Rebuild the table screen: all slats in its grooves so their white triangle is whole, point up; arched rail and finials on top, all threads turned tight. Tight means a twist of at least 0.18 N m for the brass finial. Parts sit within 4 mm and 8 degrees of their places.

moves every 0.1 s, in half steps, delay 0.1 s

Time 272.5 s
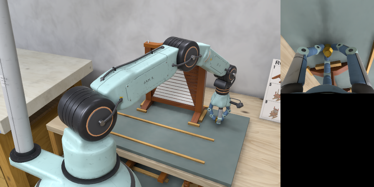C530 R588686507501600500405501470020t500482646i517510646m485509646e531583457

R470424443500496500500
R459412436500494500500
R455406444500492500500
R459396468498490501500m513494494
R466386495500490503500
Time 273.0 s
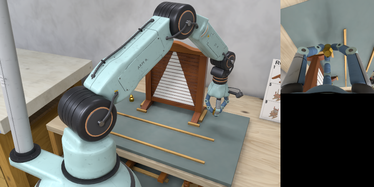C530 R578664493502600501406502465020t500483646i517510646m485509646e524554449

R472382516500490503500
R476384528498490501500
R479382536498488501500
R480384537498488501500
R480386540498490501500
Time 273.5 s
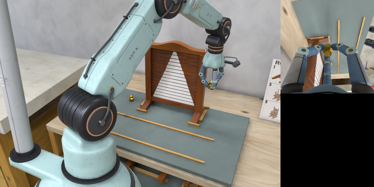C530 R571632499501600501410501456020t500483646i517510646m485509647e513537445

R480386540498490501500m513495494
R481386542501490502500
R481390542501492502500
R482408539498494501500
R483432538498494501500
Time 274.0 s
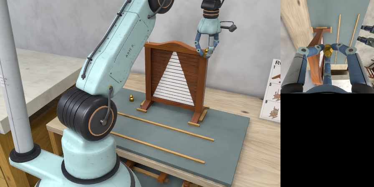C530 R565598511500600500415500448020t500483646i517510646m485510647e507534447

R496474531i488493495
R504508522
R506514511i487493494
hold
R500500500502498499500
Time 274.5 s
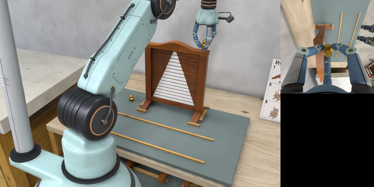C530 R565596516500600500416500446020t500483646i517511647m486510647e509539451

hold
R500500500500500500500
hold
hold
hold
R507502510i486493493m512495494
